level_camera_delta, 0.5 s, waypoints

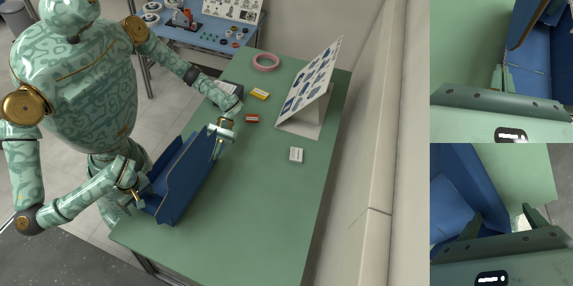R -262 883 443, 4 100 2, -67 4 -74, 88. L -11 889 643, -33 64 -69, -91 -3 42, 2. Base. Camera 1726, 0 78 62, 100 1 0

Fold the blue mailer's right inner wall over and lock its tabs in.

R509517496492478497499 L500502499500500501498 B500500500
